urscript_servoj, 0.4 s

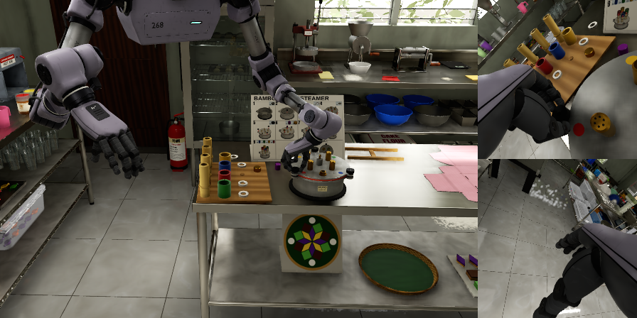R joints 11 30 122 48 -92 -12, 481 -310 413, 0 0 -100, 82 57 0, 96, tips 15 -12 123, 26 105 124, 5 106 125, -16 106 122, -40 102 103. L joints -13 26 94 51 -108 -136, 208 378 121, 0 0 -100, 76 65 0, 24, tips 15 -26 125, 22 -66 125, 5 -65 125, -12 -42 58, -28 -39 52. Torso joints 706. Base. Camera 1321 -464 806, -79 43 -43, 48 88 0
servoj([0.2002, 0.5283, 2.1322, 0.8365, -1.6081, -0.2017]) # right
rq_move(0) # right
set_thumb([0.015, -0.012, 0.123]) # right
set_index([0.026, 0.105, 0.124]) # right
set_middle([0.005, 0.106, 0.125]) # right
set_ring([-0.016, 0.106, 0.122]) # right
set_little([-0.040, 0.102, 0.103]) # right
servoj([-0.2284, 0.4560, 1.6392, 0.8915, -1.8825, -2.3760]) # left
rq_move(191) # left
set_thumb([0.015, -0.026, 0.125]) # left
set_index([0.022, -0.066, 0.125]) # left
set_middle([0.005, -0.065, 0.125]) # left
set_ring([-0.012, -0.042, 0.058]) # left
set_little([-0.028, -0.039, 0.052]) # left
set_torso([0.706])
set_base([0.000, 0.000, 0.0000])

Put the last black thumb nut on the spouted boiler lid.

servoj([0.1994, 0.5276, 2.1327, 0.8361, -1.6079, -0.2016]) # right
servoj([-0.2478, 0.4874, 1.6463, 0.9621, -1.8202, -2.2756]) # left
rq_move(184) # left
set_thumb([0.015, -0.025, 0.125]) # left
set_index([0.022, -0.067, 0.125]) # left
set_middle([0.005, -0.066, 0.126]) # left
set_ring([-0.012, -0.043, 0.057]) # left
set_little([-0.028, -0.040, 0.051]) # left
